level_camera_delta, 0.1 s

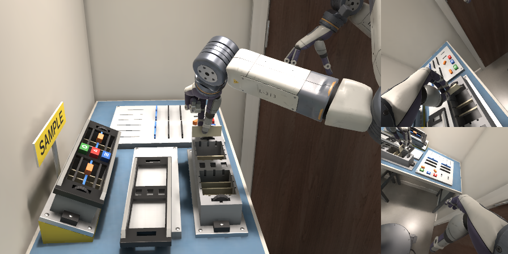R 361 332 1071, 9 98 -18, -97 13 20, 96, tips 15 -12 123, 21 106 124, 4 106 125, -13 107 122, -28 104 102. L 38 378 783, -10 99 3, 7 4 -100, 0, tips 15 -41 124, 24 -54 125, 6 -54 125, -10 -43 56, -22 -42 51. Base. Camera 470, 0 44 90, 100 -1 0

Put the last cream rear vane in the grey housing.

R499500500500500500500 L507516495500500499500t501488495i499504498m500507497r500500500l500500500 B500500500
